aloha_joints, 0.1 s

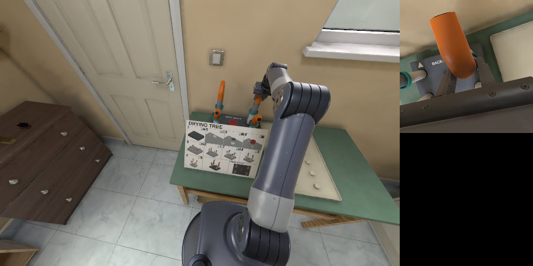R joints 7 51 47 2 58 -4, 740 -74 281, 41 -2 -91, -5 -100 0, 37. Torso joints 508. Base. Head 10 51. Camera 17 166 769, 63 11 -77, 17 -99 0
[0.118, 0.882, 0.818, 0.032, 1.020, -0.075, 0.34, 0.508, 0.000, 0.000, 0.000, 0.169, 0.882]

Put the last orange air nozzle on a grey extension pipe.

[0.118, 0.889, 0.837, 0.032, 0.992, -0.075, 0.25, 0.508, 0.000, 0.000, 0.000, 0.168, 0.882]
